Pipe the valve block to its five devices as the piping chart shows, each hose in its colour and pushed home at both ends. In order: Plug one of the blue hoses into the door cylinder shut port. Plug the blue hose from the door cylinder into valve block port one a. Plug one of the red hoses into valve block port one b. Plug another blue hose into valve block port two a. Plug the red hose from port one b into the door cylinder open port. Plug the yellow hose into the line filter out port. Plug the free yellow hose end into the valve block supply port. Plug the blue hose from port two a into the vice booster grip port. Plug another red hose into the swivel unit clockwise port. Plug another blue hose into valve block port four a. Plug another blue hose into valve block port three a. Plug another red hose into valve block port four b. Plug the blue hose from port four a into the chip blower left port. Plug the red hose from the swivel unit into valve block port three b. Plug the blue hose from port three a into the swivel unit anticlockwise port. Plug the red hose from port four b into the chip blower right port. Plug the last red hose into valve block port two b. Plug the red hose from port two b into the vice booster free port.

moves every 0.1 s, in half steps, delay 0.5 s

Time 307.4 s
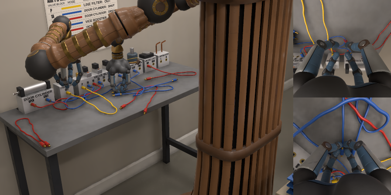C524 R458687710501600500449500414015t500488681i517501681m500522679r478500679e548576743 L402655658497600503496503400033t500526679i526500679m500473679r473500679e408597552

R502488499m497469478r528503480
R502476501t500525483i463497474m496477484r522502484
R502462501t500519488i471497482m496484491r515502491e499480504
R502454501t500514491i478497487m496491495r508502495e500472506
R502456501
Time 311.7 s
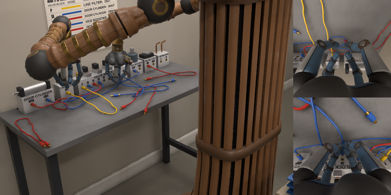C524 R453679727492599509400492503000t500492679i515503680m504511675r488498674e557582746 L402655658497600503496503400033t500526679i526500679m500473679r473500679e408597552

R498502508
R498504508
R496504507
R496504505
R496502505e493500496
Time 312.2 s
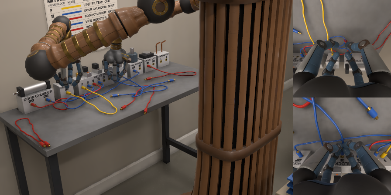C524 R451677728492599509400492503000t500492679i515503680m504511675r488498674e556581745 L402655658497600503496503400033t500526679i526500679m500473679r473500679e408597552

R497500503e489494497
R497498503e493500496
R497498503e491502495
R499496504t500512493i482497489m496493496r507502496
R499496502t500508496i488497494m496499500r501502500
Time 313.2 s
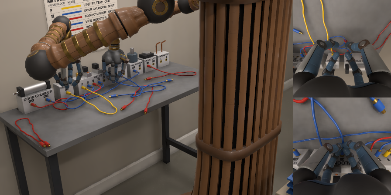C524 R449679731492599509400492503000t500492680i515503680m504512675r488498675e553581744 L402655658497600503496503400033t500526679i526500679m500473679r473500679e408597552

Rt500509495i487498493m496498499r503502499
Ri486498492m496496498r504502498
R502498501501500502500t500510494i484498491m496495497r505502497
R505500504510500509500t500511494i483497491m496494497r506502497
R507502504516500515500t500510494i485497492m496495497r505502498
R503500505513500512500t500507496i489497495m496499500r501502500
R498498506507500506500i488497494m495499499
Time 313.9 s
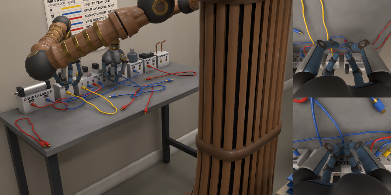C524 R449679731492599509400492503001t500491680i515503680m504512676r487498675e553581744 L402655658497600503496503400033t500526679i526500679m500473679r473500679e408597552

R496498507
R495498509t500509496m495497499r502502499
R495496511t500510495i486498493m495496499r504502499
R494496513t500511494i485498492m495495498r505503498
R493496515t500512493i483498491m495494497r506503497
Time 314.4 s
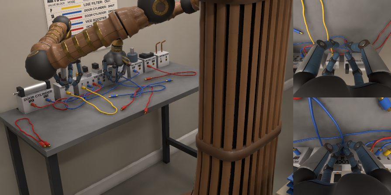C524 R449679732485597517401484502002t500491680i516502680m504512676r487498676e557582746 L402655658497600503496503400033t500526679i526500679m500473679r473500679e408597552

R492496514t500513493i482498490m495493496r507503496
R495496511t500514492i480498489m495492495r509503495
R497496510m495491495r510503495
Rt500515491i478498488m495490494r511503494
Rt500503498i496498498m495506503r499503503
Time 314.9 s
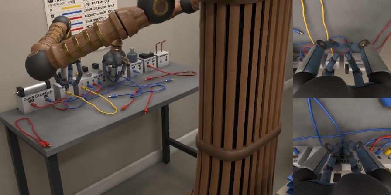C524 R448679733485597517401484502002t500491681i516502681m505512676r487497676e556582745 L402655658497600503496503400033t500526679i526500679m500473679r473500679e408597552

Rt500495499i498498498m496502503
R500496506t500486500i504498498m496508504r493503503
R503498503t500482498i509499496m495516504r489502501
Rt500485497i511499496m494521503r486502500
Rt500495498i508500499m493517502r491501500
Rt500501500i503500501m496508501r492502501
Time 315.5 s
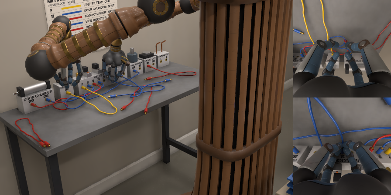C524 R447679734485597517401484502002t500490681i516501681m505512676r488497676e556582745 L402655658497600503496503400033t500526679i526500679m500473679r473500679e408597552

R501498504t500503501i500501502m496506502r493502502
R501498502495500496500m496506503
R502496499492502493500m496506503r493502503
R504496495486502490500m496505502
R504498493485500487500r495502502e474496490
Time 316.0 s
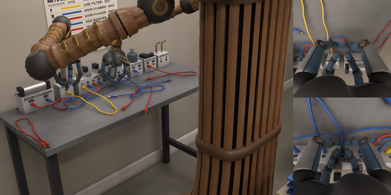C524 R447679734484597518401483502034t500471678i527499677m502524677r478499677e556582746 L402655658497600503496503400033t500526679i526500679m500473679r473500679e408597552

R504504495489500488500m498503502
R503508497492500491500r499501500
R502508499r500501500
R502506501m499500500
R501504502498500499500m500500499r501501500
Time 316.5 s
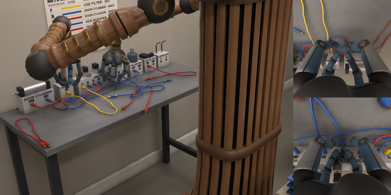C524 R448678732488598513401487503035t500474679i527500679m499528679r472500679e555582745 L402655658497600503496503400033t500526679i526500679m500473679r473500679e408597552

Rm500499499
Rr501502500
hold
Rt500503500i497500500m500497500r503501500
Rt500505500i495500500m500494500r506500500
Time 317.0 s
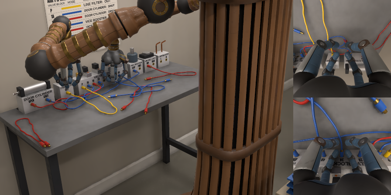C524 R448680731494600507400493503036t500474679i527500679m498529680r471500680e552582744 L402655658497600503496503400033t500526679i526500679m500473679r473500679e408597552

Rt500505500i495500500
Rt500505500i495500500m500494499r506500499
Rt500505500i495500500m500494499r501500499
Rt500505500i495500500m500494499
Rt500505500i494500500m500495500
Rt500506500i494500500m500495500
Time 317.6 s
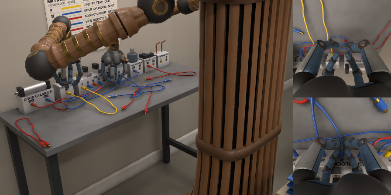C524 R448680732494600507400493503027t500477679i524500679m500524680r476500680e552582744 L402655658497600503496503400033t500526679i526500679m500473679r473500679e408597552

Rt500506499i494500499m500500499
Rt500507499i493500499m500500499
Rt500503498i492500498
Rt500513492i483499490m500484492r514500493
Rt500523485i469499478m500470481r528500483
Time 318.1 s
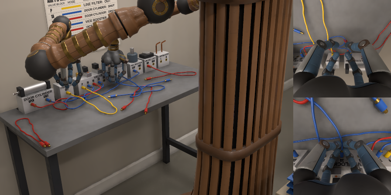C524 R448680731494600507400494503014t500484680i516500680m500517679r478500679e552582744 L402655658497600503496503400033t500526679i526500679m500473679r473500679e408597552

Rt500531479i459500467m500462472r536500475
Ri460499468r530502478
Rt500529480
hold
hold
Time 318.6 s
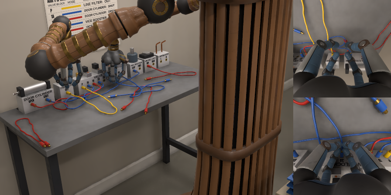C524 R448680731494600506400494503007t500487679i513501680m501513677r484499676e552582744 L402655658497600503496503400033t500526679i526500679m500473679r473500679e408597552

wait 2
R501498502503500503500
R501500502505500506500
R501498504505500506500
R500498506
R498498508502502501500
hold
R495498509
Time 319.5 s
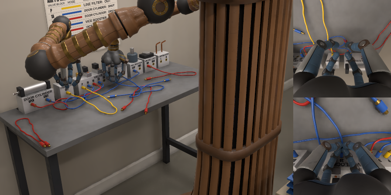C524 R448680731493599507400493503004t500488679i513501679m500511677r488497674e553582744 L402655658497600503496503400033t500526679i526500679m500473679r473500679e408597552

R495500511
R494500513
hold
R494498513
hold
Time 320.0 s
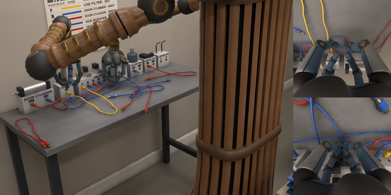C524 R448680731492599509400492503004t500488679i513501679m500511677r488497674e553582744 L402655658497600503496503400033t500526679i526500679m500473679r473500679e408597552

hold
R503498505t500529480i461499469m500467474r527504480
R508498500t500520486i472499479m500477483r518504488
R508498500t500501495i495499493m500498496r501504499
R508494500t500488499i511499499m500513501r488504504
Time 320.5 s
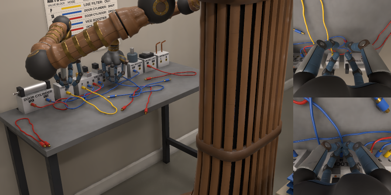C524 R448680731492599509400492503004t500487680i513501679m500510676r488496674e552582743 L402655658497600503496503400033t500526679i526500679m500473679r473500679e408597552

R512476493498500499500t500486500i514499500m500515502r485503505
R518456482497498497500t500486502i514499501m498516503r483503506e502478507
R527452464492490491500t500495501i507500501m500507502r493501502e500476506
R533456445489480488500t500500501i501500501m500501501r499500501e496478505
R530470436492466491500t500502500
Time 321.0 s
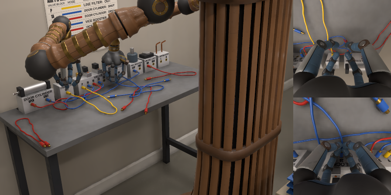C524 R448680731492599509400491503006t500487678i513501679m500512677r488497674e553582744 L401655658497600503496503400033t500526679i526500679m500473679r473500679e408597552

R525482432497454495500r501500500
R521488431499448498500
R516490432500446500500e489490497
R514492433499446502500e489490497
R514492433499446504500e489492497
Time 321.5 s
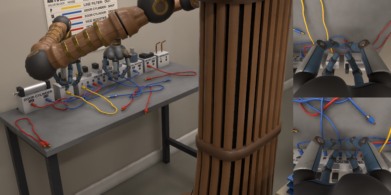C524 R454671723496600504400496496036t500472679i527500679m500528679r472500679e555577746 L402655658497600503496503400033t500526679i526500679m500473679r473500679e408597552

R514492433499446504500e487492496
R514492433499446504500
R514494431499446504500
R516496434499448504500
R516496434499448504500e481494492
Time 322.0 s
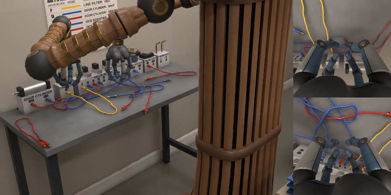C524 R458668705496600502414497450033t500473679i526500679m500526679r473500679e554574746 L402655658497600503496503400033t500526679i526500679m500473679r473500679e408597552

R515496436499446504500e480490492
R515496438497446503500e480496490
R517498438497446503500e482500490
R514498439497448503500e480500490
R513496443498452501500e478498489
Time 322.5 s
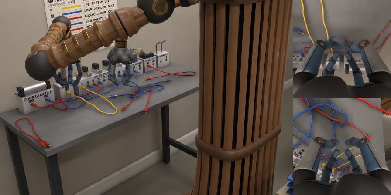C524 R462666686492600498450495413033t500473679i526500679m500526679r473500679e551572745 L402655658497600503496503400033t500526679i526500679m500473679r473500679e408597552

R511496449498458501500e477498487
R509498455496464501500e481502488
R507500469498474501500e486502492
R506500479498482501500
R505498489
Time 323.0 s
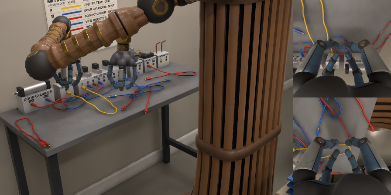C524 R465666668491599492500492400033t500473679i526500679m500526679r473500679e545570743 L402655658497600503496503400033t500526679i526500679m500473679r473500679e408597552

R503498497500498500500
hold
hold
R503516505502498499500
R506538508507494496500
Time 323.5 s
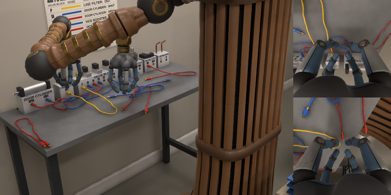C524 R467666658493599488530491405033t500473679i526500679m500526679r473500679e540570740 L402655658497600503496503400033t500526679i526500679m500473679r473500679e408597552

R509558511512492493500
R508570515514492494500e468518474
R505568512514494496500
R503558505509494497500
R503542503
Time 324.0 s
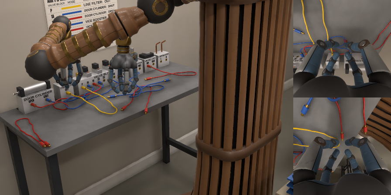C524 R467667658494599489532491406033t500473679i526500679m500526679r473500679e539570740 L402655658497600503496503400033t500526679i526500679m500473679r473500679e408597552

R504528501
R504514499
hold
hold
Rt500502500i498500500m500497500r503500500
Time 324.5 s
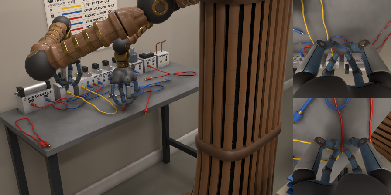C524 R468685661500600499538499407033t500473679i526500679m500526679r474500679e533576734 L401655658497600503496503400033t500526679i526500679m500473679r473500679e408597552

Rt500504500i495500500m500495500r505500500
Rt500504500
Rt500504500i496500500m500495500r505500500
Rt500504500i496500500m500501500r499500500
Rt500504500i496500500
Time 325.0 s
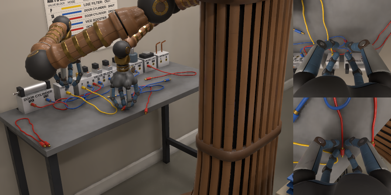C524 R468688661500600500538500408032t500474679i526500679m500525679r474500679e533578733 L402655658497600503496503400033t500526679i526500679m500473679r473500679e408597552

R503506503502500501500t500504500i496500500
Rt500503501i496500501
Rt500504501i496500501
Rt500504500i496500500
Rt500505500i495499500
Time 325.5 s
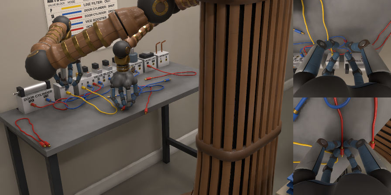C524 R468688661500600500538500408021t500481678i519500678m501521679r478499678e533578733 L402655658497600503496503400033t500526679i526500679m500473679r473500679e408597552

Rt500505500i494499500
Rt500506499i499499499
Rt500507499
R503508497t500512493i483498490m500486493r514500493
R506498495t500520486i468497480m500472483r528500484
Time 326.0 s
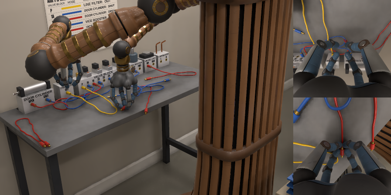C524 R468687661500600501538501408017t500486679i514501679m500523679r477500679e532578733 L402655658497600503496503400033t500526679i526500679m500473679r473500679e408597553

R507484496t500527479i458496468m500463474r536500475
R505466497t500525481i461496470m498470479r528502480
R502454499t500518488i469495478m500480487r519501488e498472506
R502458499t500513492i477495486m500487493r511501494
R504466499t500508495i483495491m500494497r505501498
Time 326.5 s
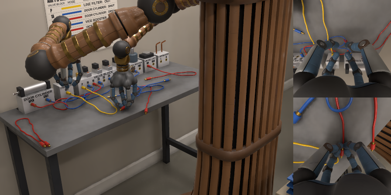C524 R468687662500600501538501408009t500491679i513504679m501519677r483499676e532578733 L402655658497600503496503400033t500526679i526500679m500473679r473500679e408597553

R504482499t500504497i489495494m500499500r499501500
R502492501t500505497i488495494m500498499r500501500
Rt500507496i487495492m500496498r502501498
Rt500508496i485496492m500495497r504501498
R504498501500502500500t500509495i484496491m500494497r506502498
